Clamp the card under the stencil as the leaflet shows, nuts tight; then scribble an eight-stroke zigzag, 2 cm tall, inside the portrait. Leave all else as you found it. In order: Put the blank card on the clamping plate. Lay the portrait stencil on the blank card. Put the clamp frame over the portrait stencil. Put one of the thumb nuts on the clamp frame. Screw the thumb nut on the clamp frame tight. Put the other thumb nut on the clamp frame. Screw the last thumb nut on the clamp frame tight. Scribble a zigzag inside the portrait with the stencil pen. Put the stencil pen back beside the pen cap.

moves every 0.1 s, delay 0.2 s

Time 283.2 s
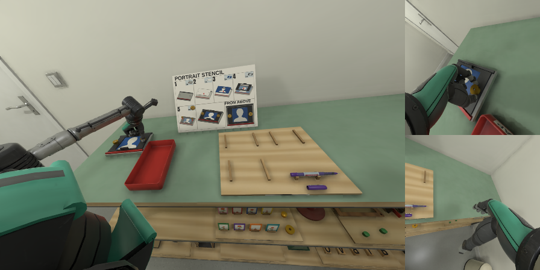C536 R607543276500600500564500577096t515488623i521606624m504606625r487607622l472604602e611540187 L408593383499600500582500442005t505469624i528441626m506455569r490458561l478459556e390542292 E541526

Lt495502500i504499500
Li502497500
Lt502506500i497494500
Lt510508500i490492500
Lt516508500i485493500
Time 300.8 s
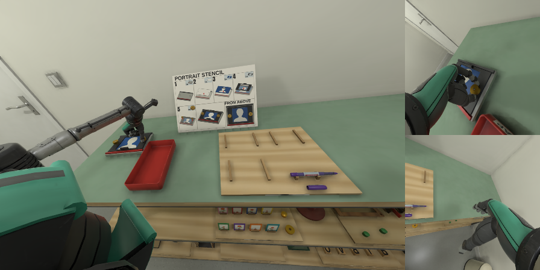C536 R607543276500600500564500577096t515488623i521606624m504606625r487607622l472604602e611540187 L408593383499600500582500442004t503467624i529441626m506455569r490458561l478459556e390542292 E541526

Lt499504500i501497500
Lt505507500i494494500
Lt513508500i487493500
Lt516506500i484494500
Lt513502499i489499499
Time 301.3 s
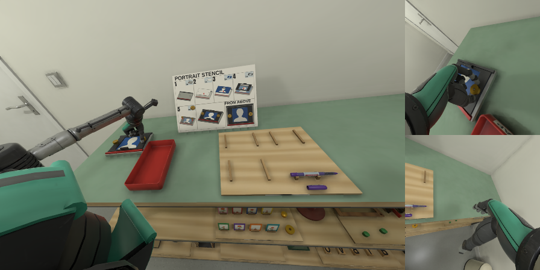C536 R607543276500600500564500577096t515488623i521606624m504606625r487607622l472604602e611540187 L408593383500600500582500442015t509475624i523434626m506455569r490458561l478459556e390542292 E541526

Lt507494499i495506499
Lt502487497i500513497
Lt501485497i502516496
Lt497487497
Lt497487497i503514496
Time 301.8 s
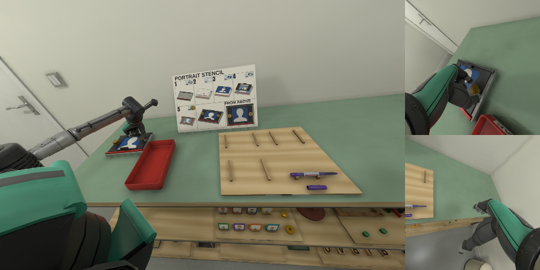C536 R607543276500600500564500577096t515488623i521606624m504606625r487607622l472604602e611540187 L408593383500600500582500442012t518473623i515436625m506455569r490458561l478459556e390542292 E541526

Lt496486497i504514496
Lt496486497i505515496
Lt496485497i505515496
Lt496484497i503516495
Lt498483497i502517495
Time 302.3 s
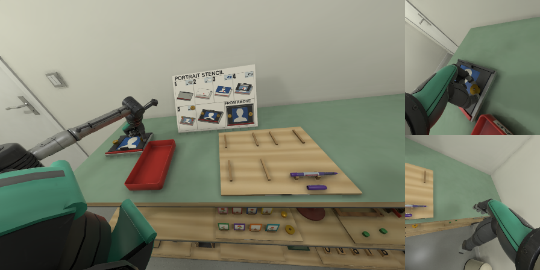C536 R607543276500600500564500577096t515488623i521606624m504606625r487607622l472604602e611540187 L408593383499600500582500442011t512472624i521437626m506455569r490458561l478459556e390542292 E541526

Lt500483497
Lt502483497i499516495
Lt496498500i503502500
Lt495501500i504499500
Lt496503500i502497500
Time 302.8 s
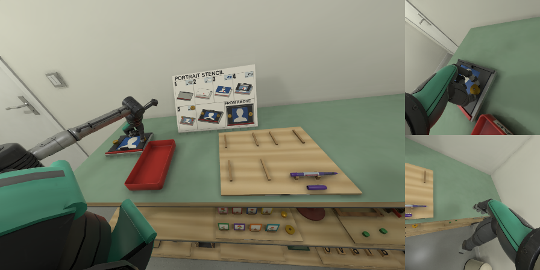C536 R607543276500600500564500577096t515488623i521606624m504606625r487607622l472604602e611540187 L408593383500600500582500442003t503467624i530442625m506455569r490458561l478459556e390542292 E541526

Lt502506500i497494500
Lt510508500i490492500
Lt517508500i485493500
Lt515504500i486497500
Lt509498499i492503499
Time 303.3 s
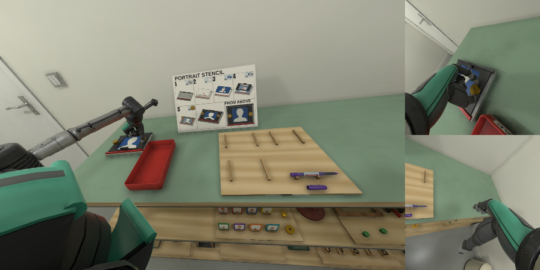C536 R607543276500600500564500577096t515488623i521606624m504606625r487607622l472604602e611540187 L408593383500600500582500442016t509475624i523434626m506455569r490458561l478459556e390542292 E541526

Lt503489498i498511498
Lt501485497i502516497
Lt498486497i503515496
Lt497487497
Lt497487497i503515496
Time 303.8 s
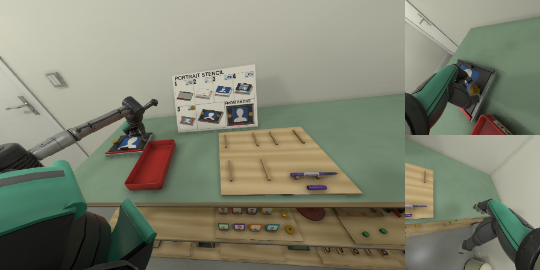C536 R607543276500600500564500577096t515488623i521606624m504606625r487607622l472604602e611540187 L408593383499600500582500442012t517473624i516436626m506455569r490458561l478459556e390542292 E541526

Lt496486497i504515496
Lt496485497i505515496
Lt496484497i504516495
Lt498483497i503516495
Lt499483497i500517495
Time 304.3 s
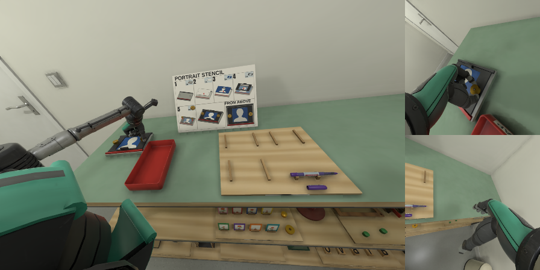C536 R607543276500600500564500577096t515488623i521606624m504606625r487607622l472604602e611540187 L408593383499600500582500442010t509471624i524438626m506455569r490458561l478459556e390542292 E541526

Lt501483497i499516495
Lt496497500i503503500
Lt495500500i504500499
Lt496502500i504499500
Lt500505500i500496500
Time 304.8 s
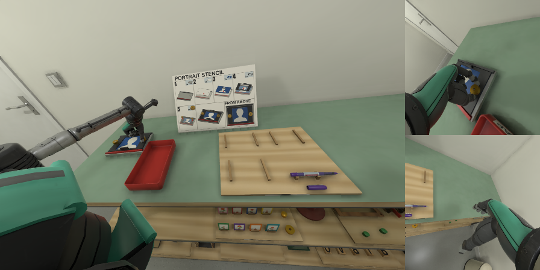C536 R607543276500600500564500577096t515488623i521606624m504606625r487607622l472604602e611540187 L408593383499600500582500442004t501468624i530441626m506455569r490458561l478459556e390542292 E541526

Lt507508500i493493500
Lt514508500i486492500
Lt517506500i485495500
Lt512500499i490500499
Lt505492498i496508498
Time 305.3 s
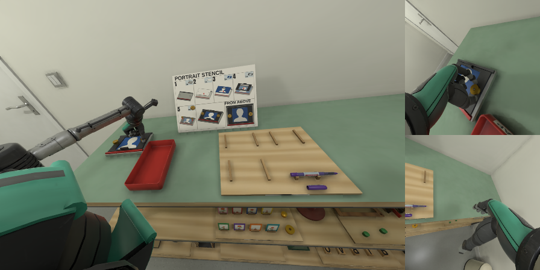C536 R607543276500600500564500577096t515488623i521606624m504606625r487607622l472604602e611540187 L408593383500600500582500442018t515477624i517432626m506455569r490458561l478459556e390542292 E541526

Lt501486497i500514497
Lt500485497i502515497
Lt497487498
Lt497487497i503514496
Lt496486497i504515496
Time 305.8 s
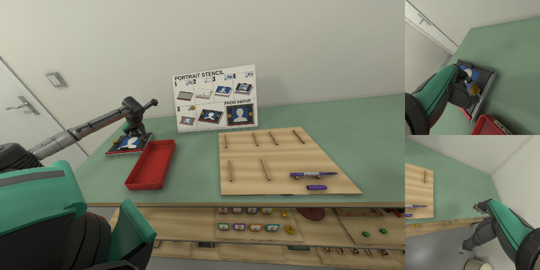C536 R607543276500600500564500577096t515488623i521606624m504606625r487607622l472604602e611540187 L408593383499600500582500442012t517473624i515436626m506455569r490458561l478459556e390542292 E541526

Lt496486496i505515495
Lt496484497i505516496
Lt497483497i504516495
Lt498483497i502517495
Lt500483497
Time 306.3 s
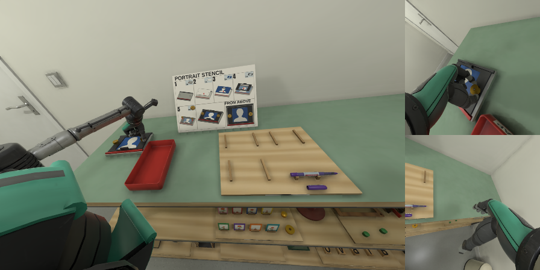C536 R607543276500600500564500577096t515488623i521606624m504606625r487607622l472604602e611540187 L408593383499600500582500442010t509471624i524438626m506455569r490458561l478459556e390542292 E541526

Lt502484497i497516495
Lt496499500i503501500
Lt495502500i504498500
Lt497504500i502496500
Lt504507500i496494500
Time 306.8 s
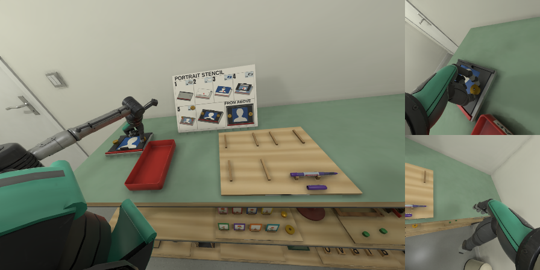C536 R607543276500600500564500577096t515488623i521606624m504606625r487607622l472604602e611540187 L408593383499600500582500442004t501468624i531441626m506455569r490458561l478459556e390542292 E541526

L500500500t512508500i489492500
Lt517507500i484494500
Lt514503500i487498500
Lt508496499i494505499
Lt503488498i500512498
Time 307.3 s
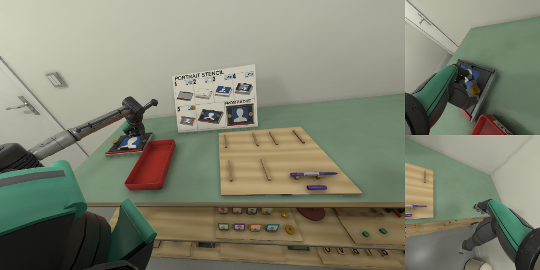C536 R607543276500600500564500577096t515488623i521606624m504606625r487607622l472604602e611540187 L408593383500600500582500442018t516477624i517432626m506455569r490458561l478459556e390542292 E541526

Lt501484497i502516497
Lt497486497i502515496
hold
Lt496486496i503515495
Lt496485496i504515495
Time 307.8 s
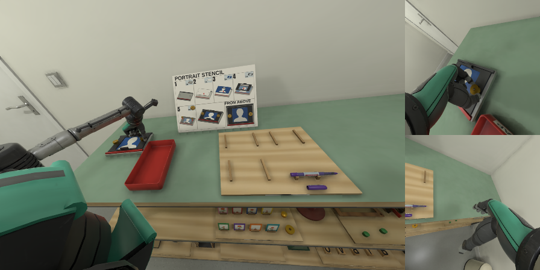C536 R607543276500600500564500577096t515488623i521606624m504606625r487607622l472604602e611540187 L408593384499600500582500442012t516473624i516436626m506455569r490458561l478459556e390542292 E541526

Lt495484496i505515495
Lt496483497i505516495
Lt497483497
Lt500483497i501516495
Lt502483497i499516495
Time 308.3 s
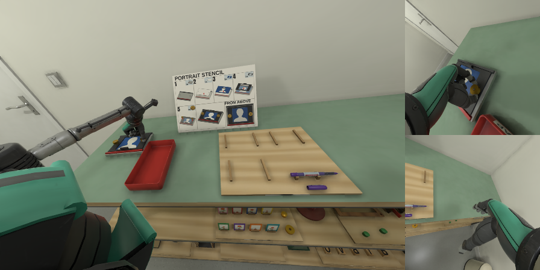C536 R607543276500600500564500577096t515488623i521606624m504606625r487607622l472604602e611540187 L408593383499600500582500442008t507470624i525439626m506455569r490458561l478459556e390542292 E541526

Lt496498500i503503500
Lt495501500i504499500
Lt496503500i503497500
Lt501505500i499495500
Lt509508500i492493500
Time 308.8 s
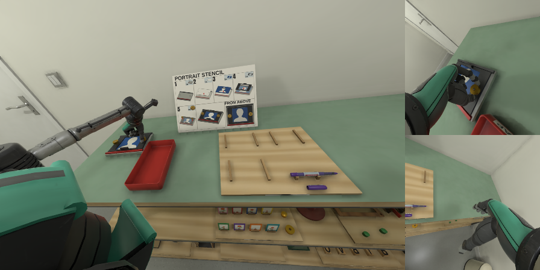C536 R607543276500600500564500577096t515488623i521606624m504606625r487607622l472604602e611540187 L408593383500600500582500442006t500469624i532441625m506455569r490458561l478459556e390542292 E541526

Lt515508500i485493500
Lt516505500i485495500
Lt511499500i491502500
Lt505491498i498509498
Lt501485497i501516497
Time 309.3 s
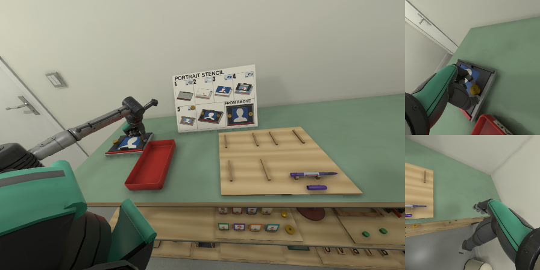C536 R607543276500600500564500577096t515488623i521606624m504606625r487607622l472604602e611540187 L408593383500600500582500442016t518476624i515434626m506455569r490458561l478459556e390542292 E541526

Lt497486497i502515496
hold
Lt496486497i503514496
Li504515496
Lt496485497i505515496
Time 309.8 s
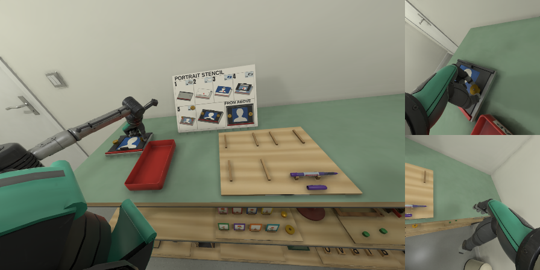C536 R607543276500600500564500577096t515488623i521606624m504606625r487607622l472604602e611540187 L408593383499600500582500442012t516473624i516436626m506455569r490458561l478459556e390542292 E541526

Lt496484497i505516495
Lt497483497
Lt498482497i501517495
hold
Lt496497500i504504500
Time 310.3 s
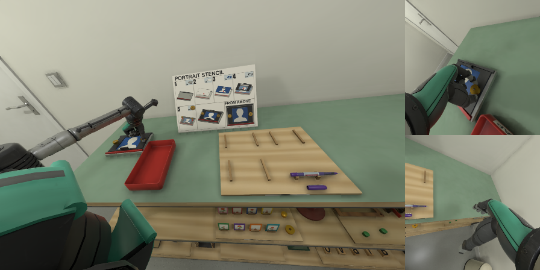C536 R607543276500600500564500577096t515488623i521606624m504606625r487607622l472604602e611540187 L408593383500600500582500442008t506470624i526439626m506455569r490458561l478459556e390542292 E541526

Lt496500500i504501500
Lt495502500i504499500
Lt499503500i501497500
Lt506507500i495493500
Lt513508500i487492500
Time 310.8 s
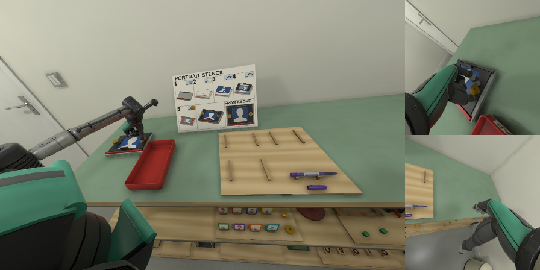C536 R607543276500600500564500577096t515488623i521606624m504606625r487607622l472604602e611540187 L408593383500600500582500442007t499469624i532440626m506455569r490458561l478459556e390542292 E541526

Lt516507500i484494500
Lt513502499i489499499
Lt507494498i495507498
Lt502487497i500513497
Lt501484497i502515497
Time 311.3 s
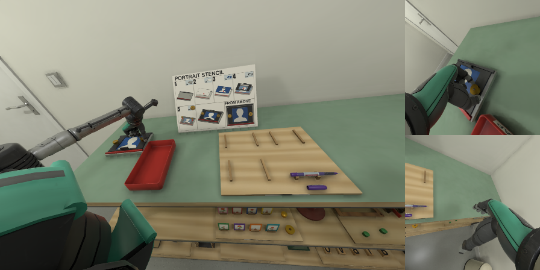C536 R607543276500600500564500577096t515488623i521606624m504606625r487607622l472604602e611540187 L408593383500600500582500442014t518474623i515435625m506455569r490458561l478459556e390542292 E541526

Lt497487498i502514497
Li503514496
Lt497487497
Lt497486496i504515495
Lt497486496
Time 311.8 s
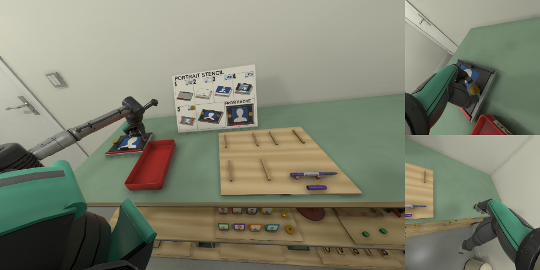C536 R607543276500600500564500577096t515488623i521606624m504606625r487607622l472604602e611540187 L408593383499600500582500442012t516473624i517436626m506455569r490458561l478459556e390542292 E541526

Lt496485496i503515495
Li502515495
Lt498484497i502515495
Li501515495
Lt497500500i503501500
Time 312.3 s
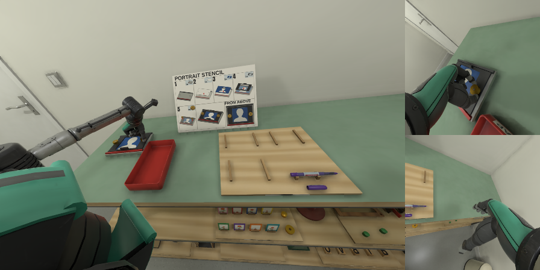C536 R607543276500600500564500577096t515488623i521606624m504606625r487607622l472604602e611540187 L408593383499600500582500442009t509471624i523438626m506455569r490458561l478459556e390542292 E541526

Lt497503500i504498500
Lt498504500i502497500
Lt502504500i498496500
Lt507505500i492496500
Lt511504500i489497500
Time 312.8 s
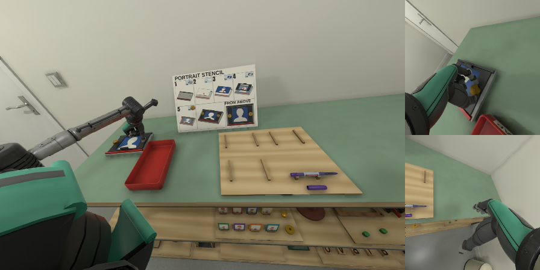C536 R607543276500600500564500577096t515488623i521606624m504606625r487607622l472604602e611540187 L408593383500600500582500442015t507475624i526435626m506455569r490458561l478459556e390542292 E541526

Lt511501500i491499500
Lt506496499i495504499
Lt503489498i500511498
Lt501484497i502516496
Lt497487498i502515497
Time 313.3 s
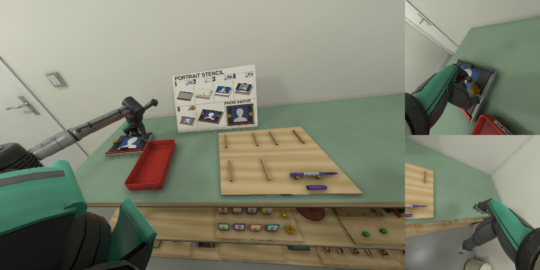C536 R607543276500600500564500577096t515488623i521606624m504606625r487607622l472604602e611540187 L408593383500600500582500442012t518473623i516436625m506455569r490458561l478459556e390542292 E541526

hold
Lt497488497
Li503514496
Lt498487496i503514495
Li503514495
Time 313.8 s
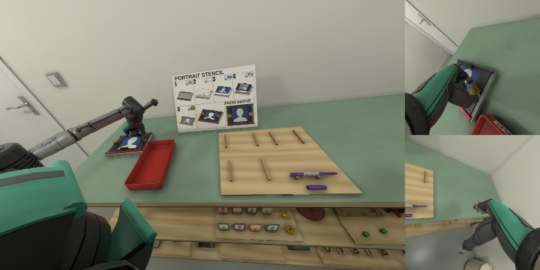C536 R607543276500600500564500577096t515488623i521606624m504606625r487607622l472604602e611540187 L408593383499600500582500442011t516472624i516437626m506455569r490458561l478459556e390542292 E541526

Lt498487497
hold
Li502514496
Lt499500500i501500500
Lt499504500i502497500
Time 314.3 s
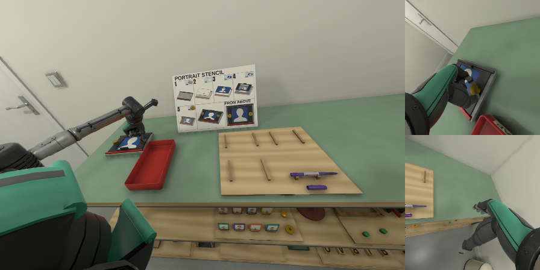C536 R607543276500600500564500577096t515488623i521606624m504606625r487607622l472604602e611540187 L408593383500600500582500442011t514472624i518437626m506455569r490458561l478459556e390542292 E541526

Lt499505500i501496500
Lt500504500i500497500
L500500500t502502500i497498500
Lt505501500i496499500
Lt505500500i496500500
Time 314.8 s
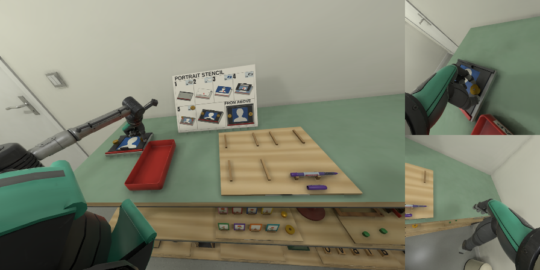C536 R607543276500600500564500577096t515488623i521606624m504606625r487607622l472604602e611540187 L408593383500600500582500442018t513477624i519433626m506455569r490458561l478459556e390542292 E541526

Lt504497499i498503499
Lt501491498i500509498
Lt500486498i501514497
Lt500485497i502515496
Lt497487498
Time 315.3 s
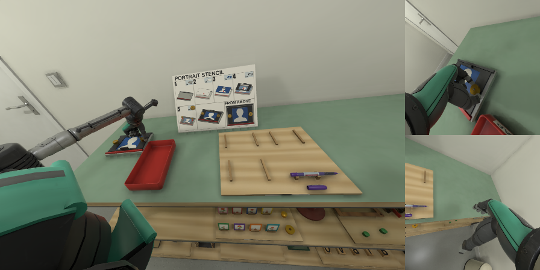C536 R607543276500600500564500577096t515488623i521606624m504606625r487607622l472604602e611540187 L408593383500600500582500442012t518473624i515436625m506455569r490458561l478459556e390542292 E541526

hold
hold
hold
Li503514496
Lt498487496
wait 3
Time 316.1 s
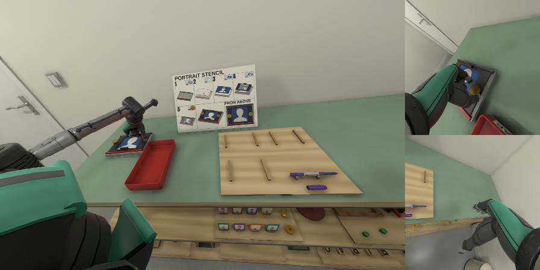C536 R607543276500600500564500577096t515488623i521606624m504606625r487607622l472604602e611540187 L408593383500600500582500442012t516472624i517436626m506455569r490458561l478459556e390542292 E541526

Lt502492498i501509498
Lt501500499i500501499
Lt501505500i500496500
hold
hold
Li499499500
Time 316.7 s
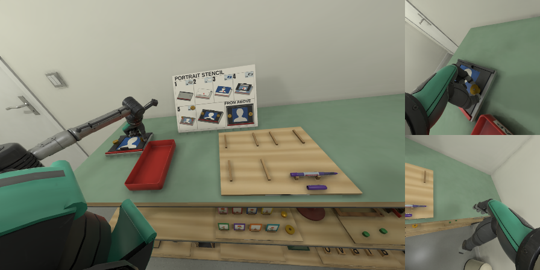C536 R607543276500600500564500577096t515488623i521606624m504606625r487607622l472604602e611540187 L408593383500600500582500442016t517475624i517434625m506455569r490458561l478459556e390542292 E541526

hold
Li501500500
Lt499499500i500499500m500500502r500500502l500500501
Li499498500m500501504l500500502
Lm500501505
Lt499496501i499505500r500502504l501502503
Lr500502503
Lt499496500l501501502
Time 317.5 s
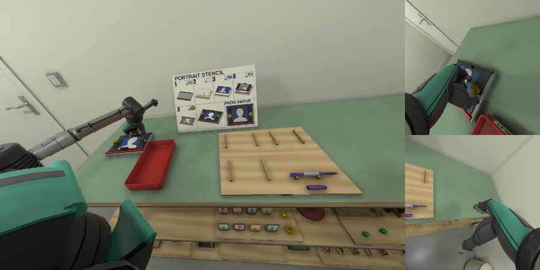C536 R607543276500600500564500577096t515488623i521606624m504606625r487607622l472604602e611540187 L408593383500600500582500442018t516476624i515430626m506456573r490458563l478459557e390542292 E541526

Li500504500
Lt500494498i500506498m500500499
Lt501490498i501510497m500500497r500500497l500500498
Lt501486497i502514496l501500497
Li502513496m500500497
Lm500500497r500500497l501499497
Li502513496m500500497
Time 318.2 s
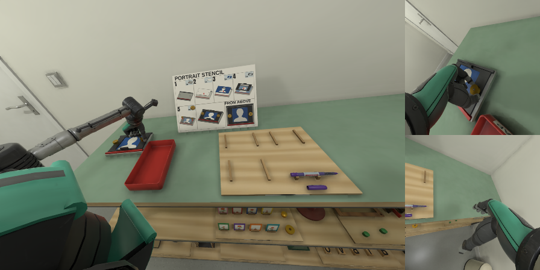C536 R607543276500600500564500577096t515488623i521606624m504606625r487607622l472604602e611540187 L408593383500600500582500442011t515472624i515436625m507456571r490460563l479461557e390542292 E541526

Lm500500497r500500497l500500498
Lm500500497r500500497l500500498
hold
Lt502486496m500500497r500499497l500499498
hold
Lm500500497l500499498
